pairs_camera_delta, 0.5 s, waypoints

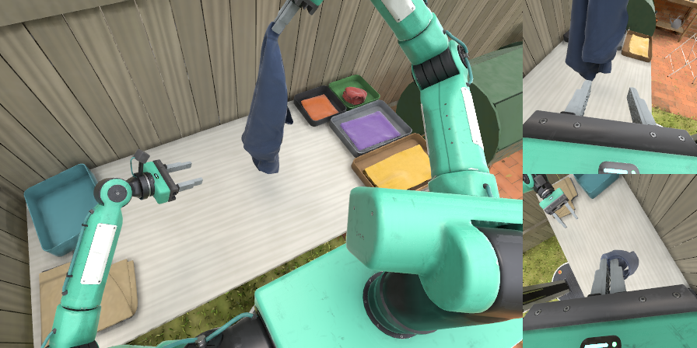R 38 -342 642, -56 50 66, -12 -84 53, 3. L -195 -2 789, 74 -22 64, 58 70 -42, 55. Base. Camera 1067, 2 -53 -85

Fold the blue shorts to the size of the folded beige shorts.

R: position x=-2 y=+1 z=+0 rotation rx=+0.0 ry=+8.2 rz=+12.9 grip=-2 | L: position x=+51 y=-15 z=-10 rotation rx=+0.0 ry=-3.9 rz=-6.2 grip=+1 | base forward=+0 left=+0 turn_left=+0.0
